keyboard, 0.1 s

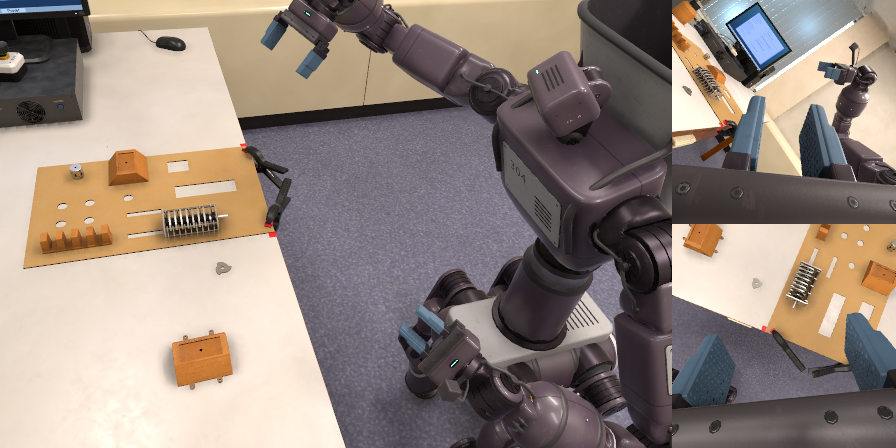R -56 513 1005, -56 74 -38, -72 -19 67, 94. L 192 733 536, -78 -34 53, 58 -73 37, 32. Camera 1734, 6 69 72, 100 -8 0

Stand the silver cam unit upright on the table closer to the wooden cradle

R> a8 f10 s6 i2 l3 L> a6 f7 w6 i3 q2 l1 x3
